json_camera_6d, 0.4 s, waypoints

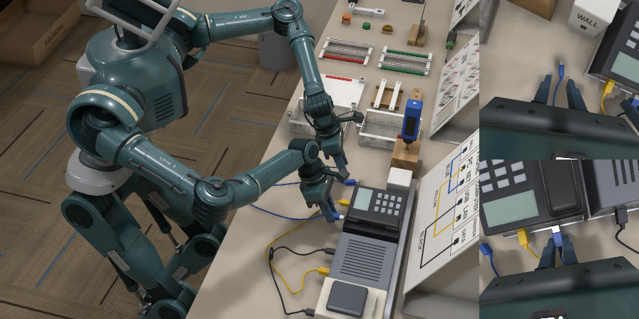R 237 143 1815, 39 79 47, -31 60 -74, 15. L 285 17 1936, 37 75 54, -14 62 -77, 30. Base. Camera 1293, 0 -78 -63
{"right": {"position": [0.237, 0.143, 1.815], "rotation": [0.868, -0.143, -0.476, -0.308, 0.598, -0.740], "gripper": 0.015}, "left": {"position": [0.285, 0.017, 1.936], "rotation": [0.917, -0.214, -0.337, -0.139, 0.622, -0.771], "gripper": 0.030}, "base": [0.000, 0.000, 0.000]}

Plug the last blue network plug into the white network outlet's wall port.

{"right": {"position": [0.244, 0.144, 1.813], "rotation": [0.867, -0.144, -0.477, -0.308, 0.598, -0.740], "gripper": 0.000}, "left": {"position": [0.285, 0.018, 1.937], "rotation": [0.919, -0.210, -0.335, -0.139, 0.621, -0.771], "gripper": 0.030}, "base": [0.000, 0.000, 0.000]}
